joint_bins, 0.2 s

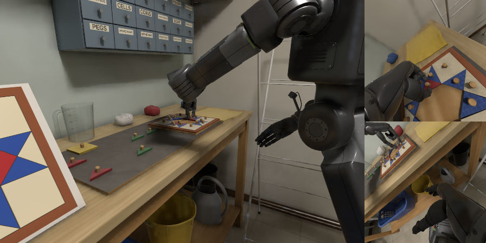R joints -16 26 -28 118 43 -45 57, 255 -8 -9, -21 87 -45, 91 0 -42, 96, tips 15 -12 123, 21 106 124, 4 106 125, -13 107 122, -28 104 102. L joints 50 28 -44 62 73 -63 -42, 585 190 43, 0 0 -100, -57 82 0, 12, tips 15 -28 124, 15 -67 125, 6 -44 74, -10 -41 66, -22 -40 59. Torso joints 397. Base. Camera -390 665 305, 88 -39 -26, -41 -91 -1

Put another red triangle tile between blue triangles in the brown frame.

128 128 128 128 128 128 128 255 128 128 128 128 128 128 128 128 128 128 128 128 128 128 128 128 128 128 129 128 127 129 32 128 128 128 128 129 128 128 128 128 128 128 128 129 129 129 128 128 128 128
